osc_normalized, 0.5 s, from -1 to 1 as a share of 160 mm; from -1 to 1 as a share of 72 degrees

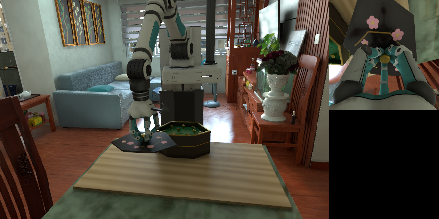R 610 -166 164, 1 0 -100, 7 -100 0, 16, tips 0 -15 145, 14 -5 146, 10 14 146, -10 13 146, -14 -5 146. Base. Camera 1360 -49 514, -95 -4 -31, -3 100 -5

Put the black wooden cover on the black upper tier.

[-0.618, 0.525, 0.000, 0.000, 0.000, 0.000, 0.98, 0.000, 0.000, 0.000, 0.000, 0.000, 0.000, 0.000, 0.000, 0.000, 0.000, 0.000, 0.000, 0.000, 0.000, 0.000, 0.000, 0.000, 0.000]
